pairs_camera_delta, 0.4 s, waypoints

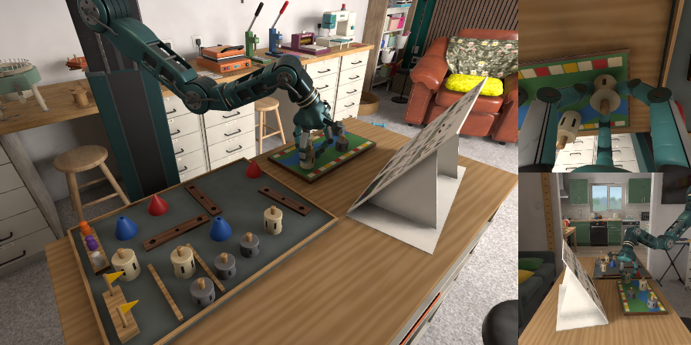R 142 -53 809, 2 83 55, -100 4 -3, 34, tips 0 -25 152, 23 13 152, -22 13 152. Base. Camera 470, -2 -83 -56

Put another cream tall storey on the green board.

position x=+0 y=+8 z=+6 rotation rx=+0.1 ry=+0.1 rz=-0.2 grip=-14 thumb thumb_x=+0 thumb_y=+10 thumb_z=-4 index index_x=-13 index_y=-7 index_z=-6 middle middle_x=+13 middle_y=-7 middle_z=-6
